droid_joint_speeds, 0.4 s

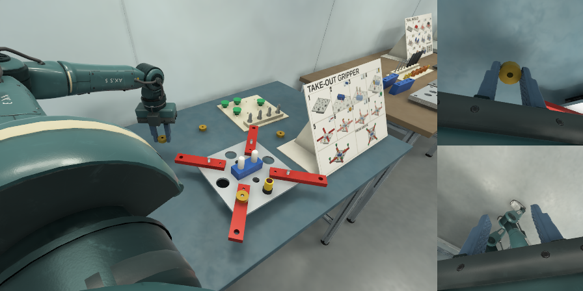R joints 98 97 -94 124 -89 93 -110, 309 -421 167, 0 0 -100, -68 -73 0, 60. L joints 63 100 -80 90 -85 73 38, 301 612 87, 0 0 -100, 75 -66 0, 30. Torso joints 406. Base. Head 50 40. Camera 84 65 523, 49 59 -64, 76 -64 0

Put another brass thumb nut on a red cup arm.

[0.00, 0.00, 0.00, 0.00, 0.00, 0.00, 0.00, 0.45, 0.06, -0.37, 0.35, 0.48, -0.26, 0.39, 1.59, 1.00, 0.001, 0.000, 0.000, 0.000, 0.00, 0.00]
